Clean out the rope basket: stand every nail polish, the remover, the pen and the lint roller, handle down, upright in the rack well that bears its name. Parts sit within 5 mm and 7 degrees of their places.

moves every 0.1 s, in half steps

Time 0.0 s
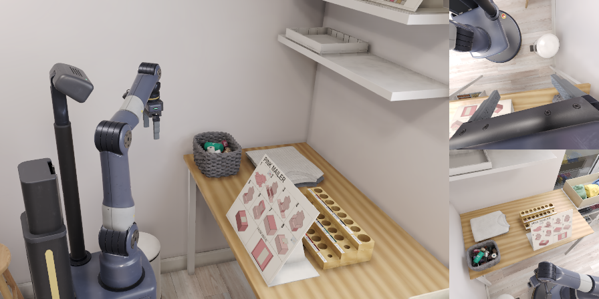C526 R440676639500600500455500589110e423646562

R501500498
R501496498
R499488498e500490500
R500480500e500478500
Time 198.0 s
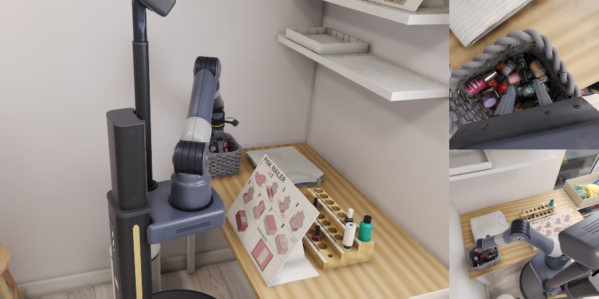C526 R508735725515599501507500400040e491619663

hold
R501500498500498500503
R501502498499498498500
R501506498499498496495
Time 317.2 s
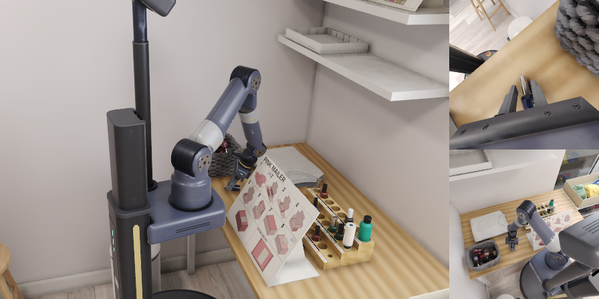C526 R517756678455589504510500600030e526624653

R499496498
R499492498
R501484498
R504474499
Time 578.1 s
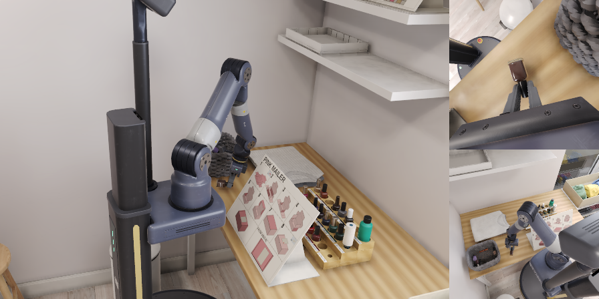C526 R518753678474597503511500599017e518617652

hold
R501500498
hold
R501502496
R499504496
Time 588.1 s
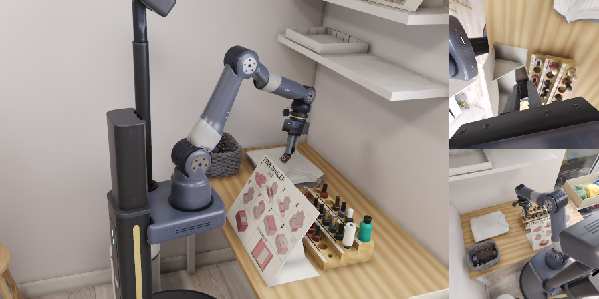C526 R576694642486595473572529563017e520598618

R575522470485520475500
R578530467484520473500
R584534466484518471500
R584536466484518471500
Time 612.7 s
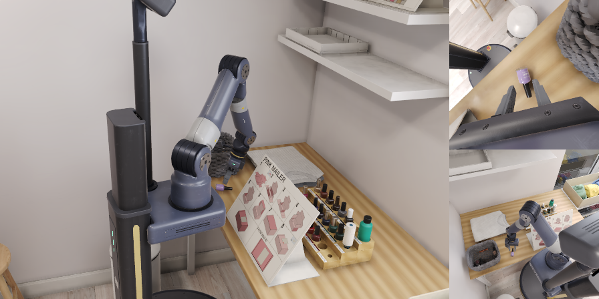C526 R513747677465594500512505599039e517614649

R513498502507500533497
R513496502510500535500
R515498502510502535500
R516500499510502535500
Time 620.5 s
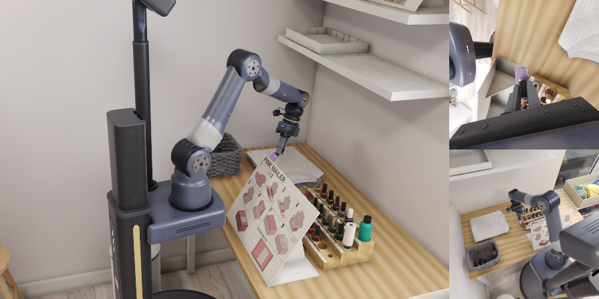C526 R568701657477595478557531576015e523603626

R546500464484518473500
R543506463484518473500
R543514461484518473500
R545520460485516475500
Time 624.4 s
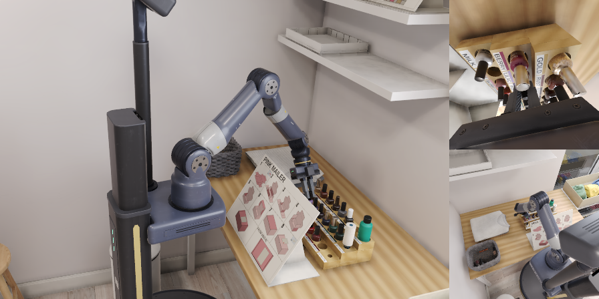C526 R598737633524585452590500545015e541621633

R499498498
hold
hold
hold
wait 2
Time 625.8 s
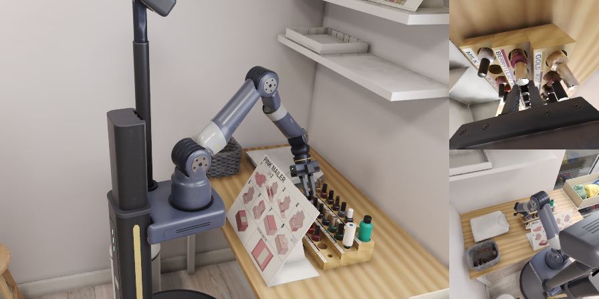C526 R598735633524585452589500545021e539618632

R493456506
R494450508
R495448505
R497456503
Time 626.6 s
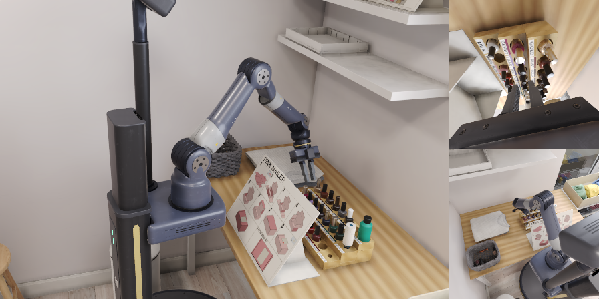C526 R597720636524585452589500545021e533611629

hold
hold
R495500505502498501500
R488504518504494505500
R476506532507488510500
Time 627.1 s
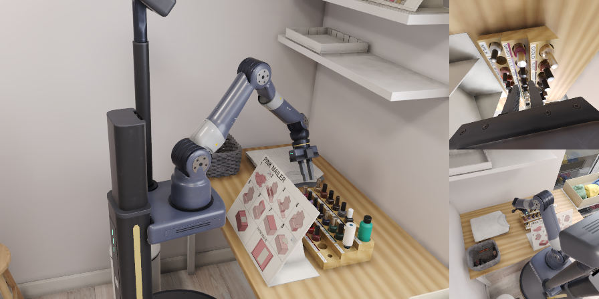C526 R595720638523586455588502548021e532611630

R466510547510482514504
R457510560513478517500
R451512568516474520500
R447510571516472520500
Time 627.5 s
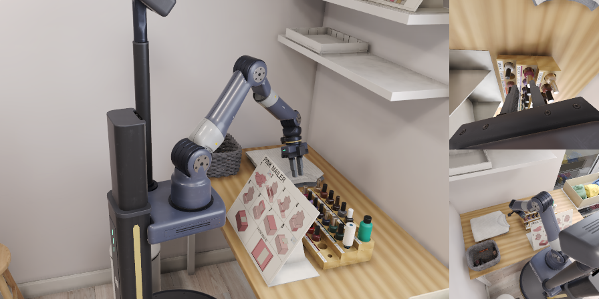C526 R587723650519592465579507561025e529610632

R446508572518472518500
R443504570518472518500
R441502569519472517500
R441502569519472515500
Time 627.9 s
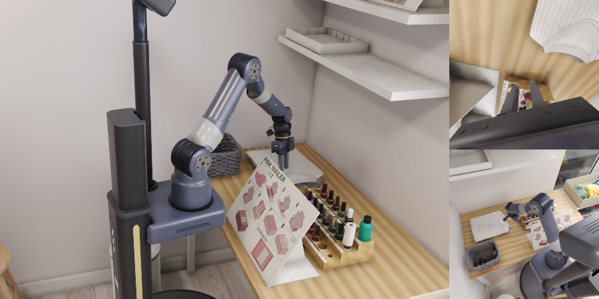C526 R573724668511598483561507579025e524608635

R441500569519472515500
R439498569519472515500
R438496568520472513500
R436492568522470512500
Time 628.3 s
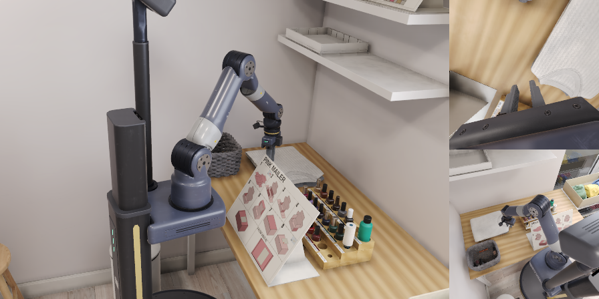C526 R559724684503600498542500591025e519607638

R436490566522470512504
R433490563522472510500
R430488561521472509500
R430484561523470508500
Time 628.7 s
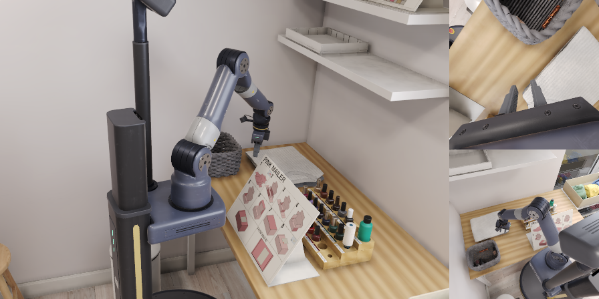C526 R545722698494599514521488597029e514605640

R430482561523470508500
R426482561523470508500
R426486561524472506500
R425490559526472505500
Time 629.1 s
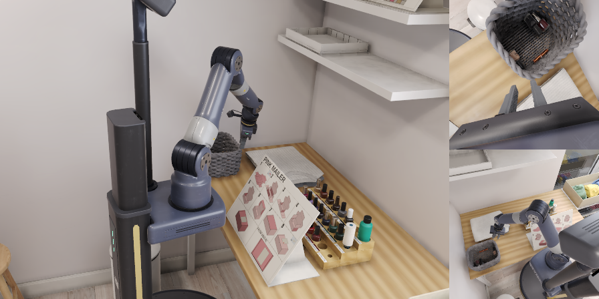C526 R528719712485595529500471596029e508604641

R425494559526472505500
R428498560524474504500
R427504565523474502500
R428510562525476499500
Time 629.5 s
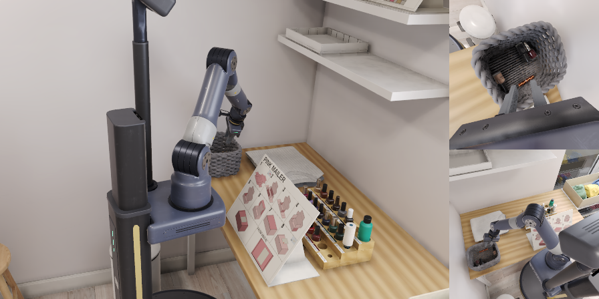C526 R512719726477588541482454587029e504606646

R433514557522478498500
R441520548520482498500
R451526541518484497500
R467534530514488498500
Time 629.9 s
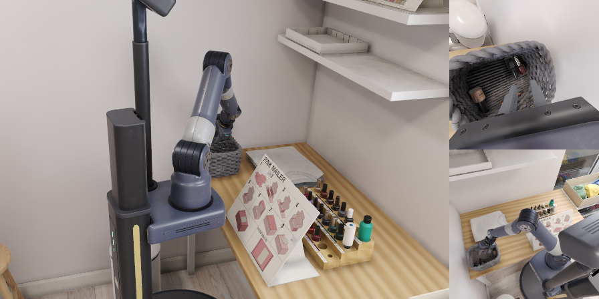C526 R500724737472582550469443577029e500611654

R479540521508492500500
R493546512506496498500
R502548506
R509552504
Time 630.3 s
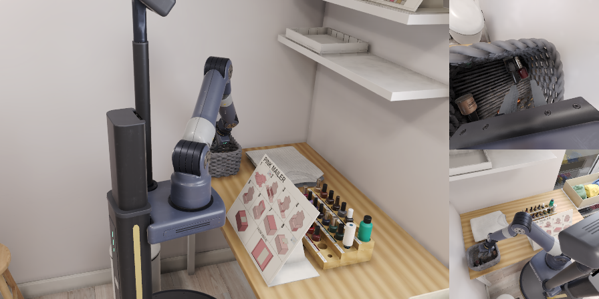C526 R499735740472581552467441574029e501618660

R511552503
R511548501
R508540500
R506526498
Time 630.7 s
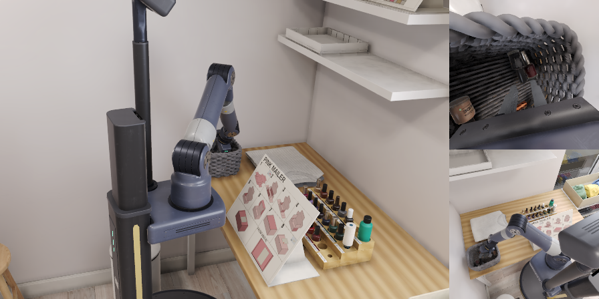C526 R501745740471581552467441574029e504626666

R504516499
hold
hold
hold
R499500498
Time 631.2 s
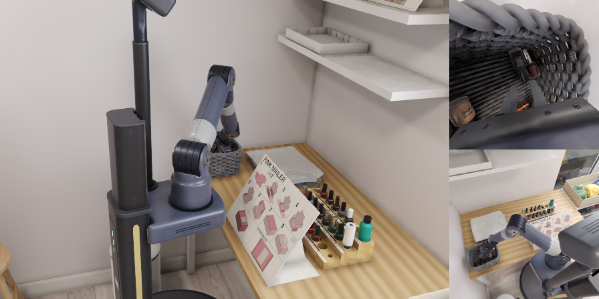C526 R501747741472581552467441574029e504628667

R499500498498500499500
R498502499496498499503
R496504501495498497500
R495508504493498498495
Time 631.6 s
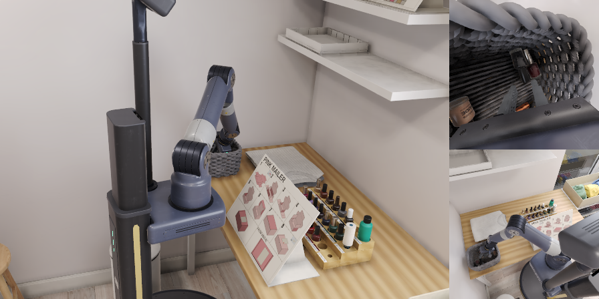C526 R501747741472582549466444575032e504628667

R493508504493498498500
R495506504493498498494
R495506504493498496497
R497506503493498496500
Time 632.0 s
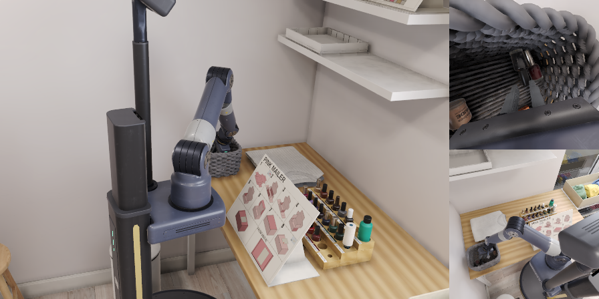C526 R500749742473586544464449578024e502630669

R496506501493498498500
R496508501496498499500
R497508503498498499500
R497508503498500499500
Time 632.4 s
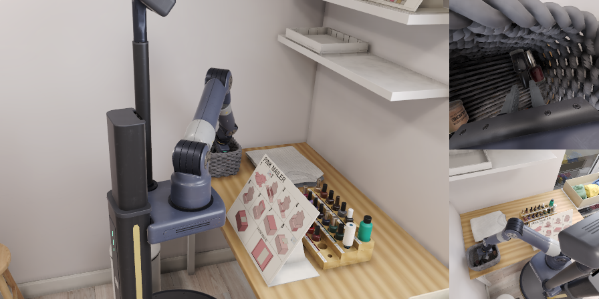C526 R499752743474588540462452579024e502632670

R497506503
R499508502
R498508501
R496506501
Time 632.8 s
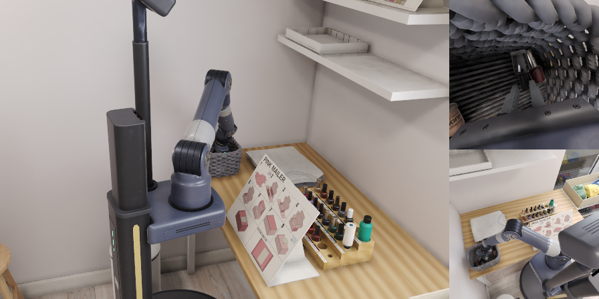C526 R499754744474588540462453580024e501634671

R496504501
R498502501
R500502500
hold
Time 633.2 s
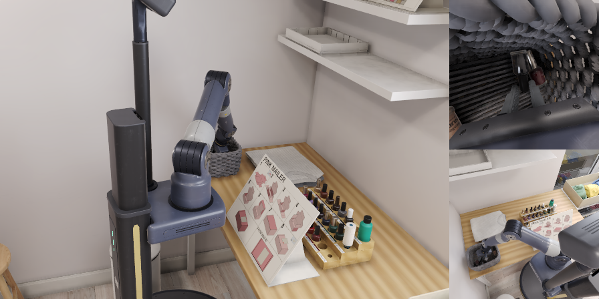C526 R498755744474588540462453580024e501635672

hold
R499498498
hold
hold
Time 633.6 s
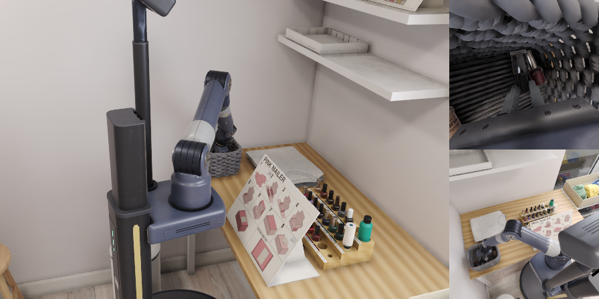C526 R498755744474588540462453580024e501635672

R499498498500500500493
hold
hold
R499500498500500500493
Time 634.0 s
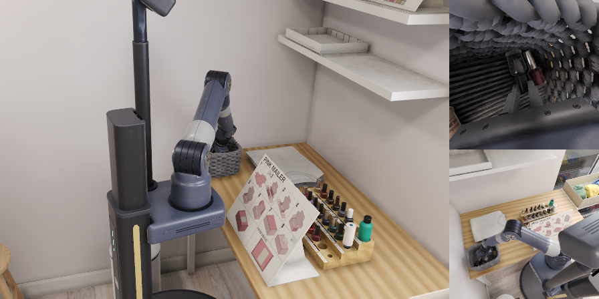C526 R498755745474588540462453580019e501635672

hold
R499500498499500498493
R499500498499500498504
hold
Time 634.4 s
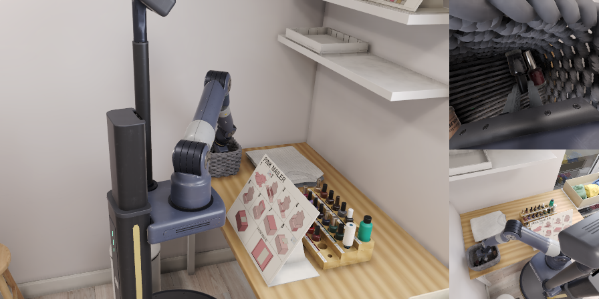C526 R498755745474588539462453580018e501635672

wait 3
R501498498
R503496497
R505492496
R507486496
R509478495
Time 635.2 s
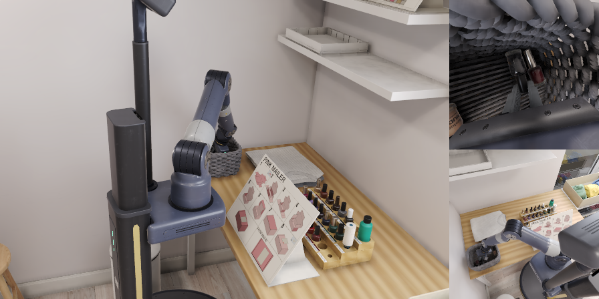C526 R499753744475588539462454580018e501634671

R510470497
R509462495
R511456495
R511446495
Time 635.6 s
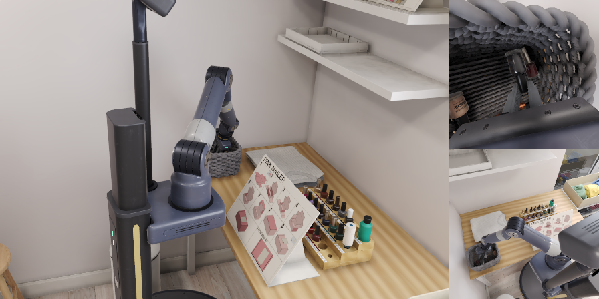C526 R502746744475588539462453580018e502629668

R509438493
R508430491
R509426489
R511428480498502501500
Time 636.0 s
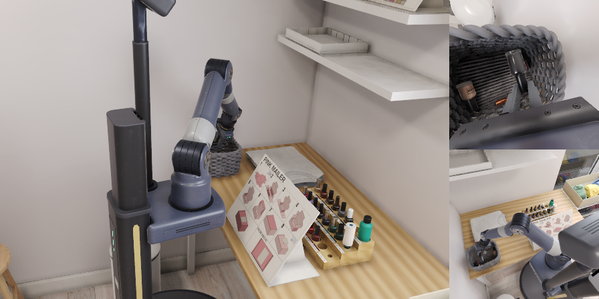C526 R503733743475588540462453580018e501619661

R514438469496504501500
R520446453492510500500
R526456437490514501500
R531466418487518499500
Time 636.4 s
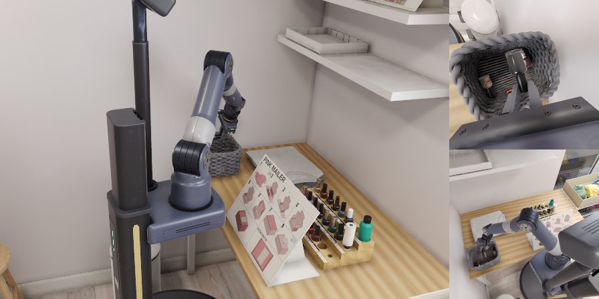C526 R508719733477590537468457585018e501609651

R532478408484520501500
R529484404484522501500
R525494404483522499500
R522508409483522499500
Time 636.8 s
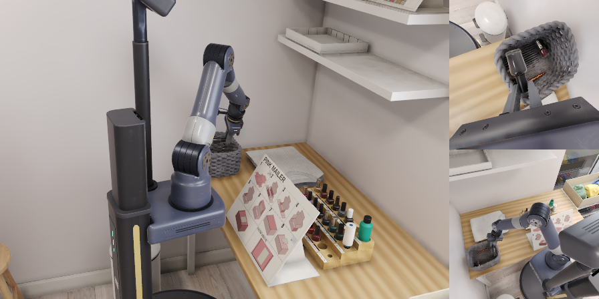C526 R515716712483594529482468593018e501601640

R520524415481522499500
R519538422482520501500
R517550427482518501500
R514564432479516500500
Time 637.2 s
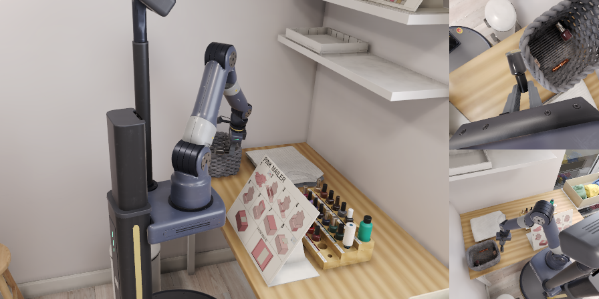C526 R519724695486597519497481598018e503600637

R511574437479516500500
R510578439482516501500
R506576440484514502500
R503568451486510502500
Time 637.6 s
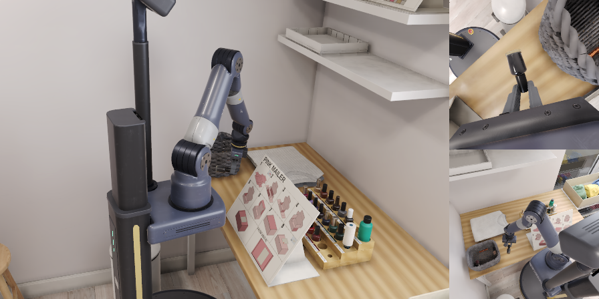C526 R521739684487599507507494600018e510607645

R500556465490506501500
R500544479
R500532492
R499520498
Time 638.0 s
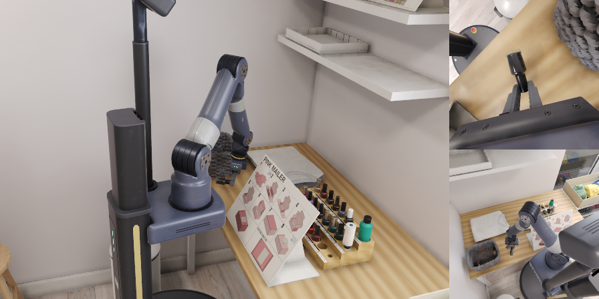C526 R521751677486599502511500599018e514614651

R500512500
hold
hold
hold
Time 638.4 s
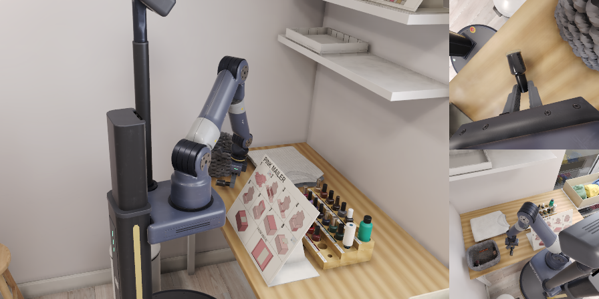C526 R521753677486599502511500599018e515615652

hold
R499500498
R499502498
R499504498
R499506498
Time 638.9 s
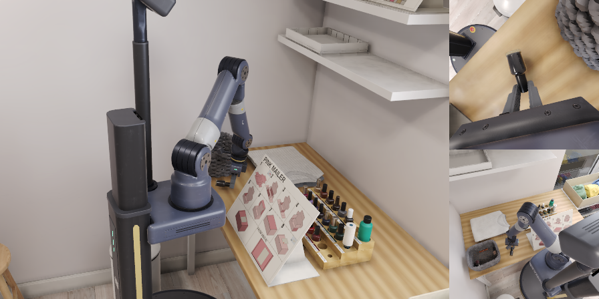C526 R521754677486599502511500599018e515616652

R499508498
R499508498
R499510498
R499510498
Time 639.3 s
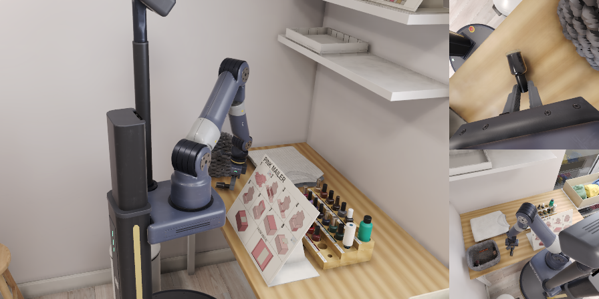C526 R521756677486599502511500599018e516617653

R500508500
R499506498
R499506498
R499498498
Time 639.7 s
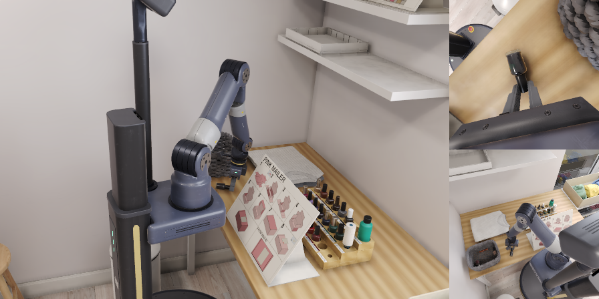C526 R521758678486599502511500599018e516619654

hold
hold
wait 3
R501498498500500500518
hold
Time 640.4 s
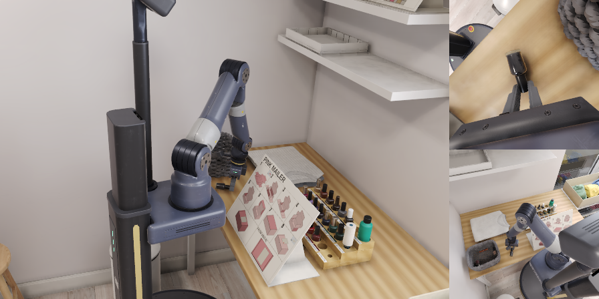C526 R521757678487599502511500599020e516619654

hold
R499500498
hold
hold
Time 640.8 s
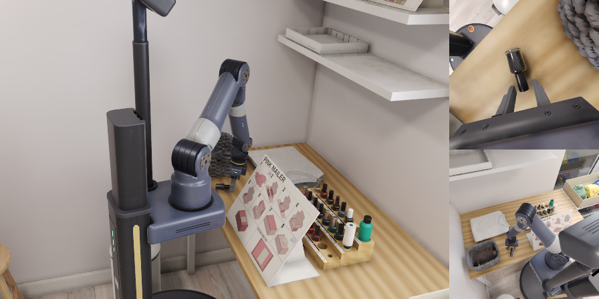C526 R521758678486599502511500599036e516619654

R499498496501500504500
R497496497501500510500
R498496499502500516500
R498496499502500522500
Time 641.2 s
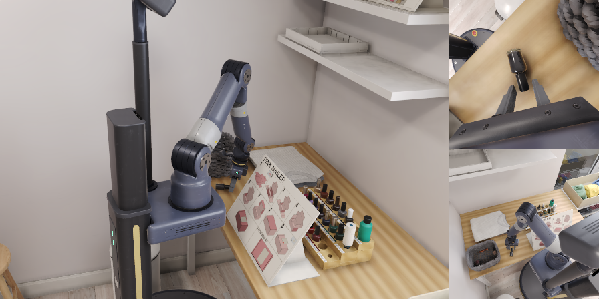C526 R520757678480598502511500599036e518619654

R497496497503500526500
R495494497504500528500
R495496497502500529500
R495496497502500530500
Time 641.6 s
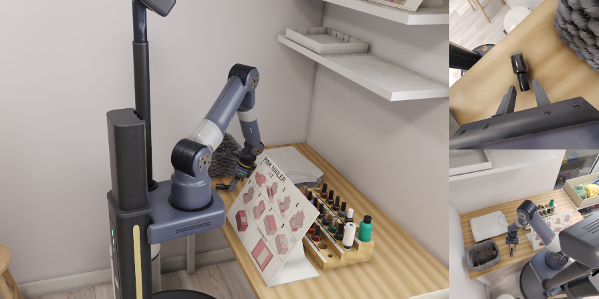C526 R520756677460592504511500599036e526623652

R495496497502500530500
R496496499502500530500
R496494499504500528500
R498492499506500527500
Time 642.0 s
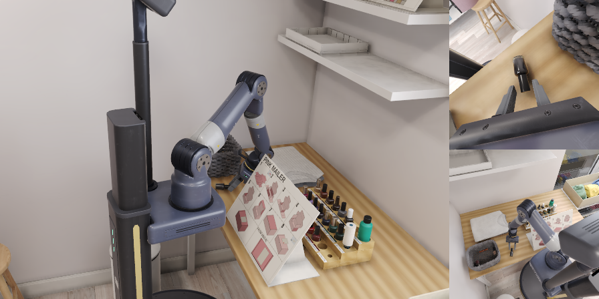C526 R519756677441580506511501599036e533629651

R498494499506500529500
R498496499504502530500
R496494499504502530500
R496496499504500528500
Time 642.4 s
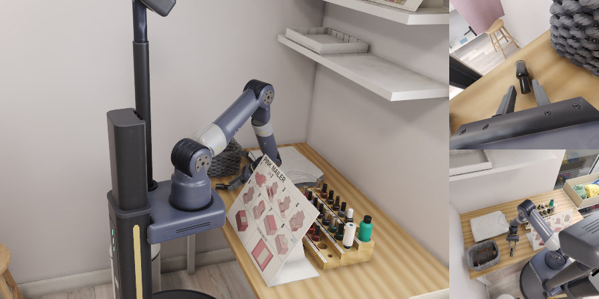C526 R518754678424565509512500599036e540638651

R498498499502500522500
R499498498501500516500
R499496496501500510500
R497498497502500506500
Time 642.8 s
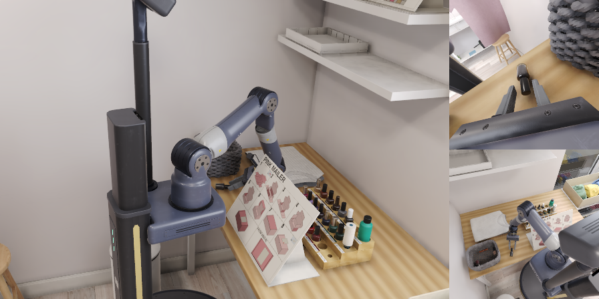C526 R518754678416554510512500599036e544644651

hold
hold
R499494498
R500488500
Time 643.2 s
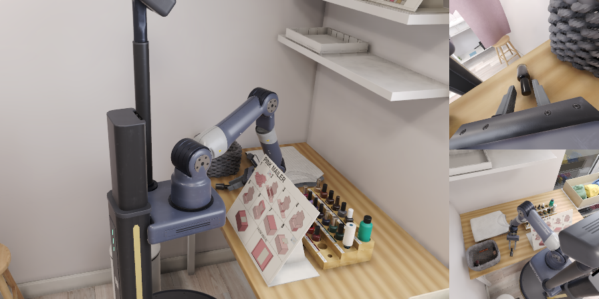C526 R518754678416553510512500599036e544644651

R502478499
R501470498
R499468496506496500500
R495470497513492501500
